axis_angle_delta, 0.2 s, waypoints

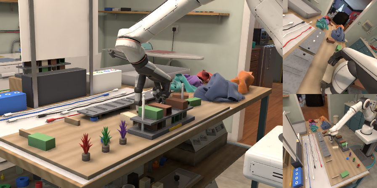R 645 -37 895, 0 0 -100, -18 -98 0, 90, tips 21 10 176, 34 122 178, 9 123 177, -14 57 94, -30 55 85. Base. Camera -74 975 1233, 59 -78 -23, -79 -61 3

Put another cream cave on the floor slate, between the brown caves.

position: 0.0 0.0 -0.8; rotation: -0.22 -0.68 0.70 0.7; gripper: 9.1; thumb: 0.0 0.0 0.0; index: 0.0 0.0 0.0; ring: 0.0 0.0 0.0; little: 0.0 0.0 0.0
base: 0.0 0.0 0.0
